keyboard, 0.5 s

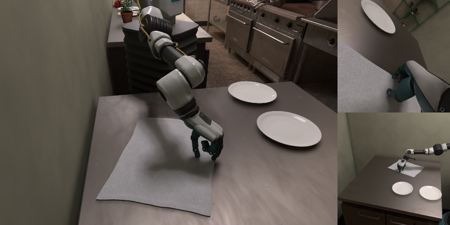R 108 470 503, -4 99 -16, 97 0 -25, 18, tips 15 24 125, 15 70 126, 6 44 74, -10 40 66, -21 39 60. Camera 487, 0 54 84, 100 0 0

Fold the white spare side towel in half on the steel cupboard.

> f2 thumb 1 0 -1
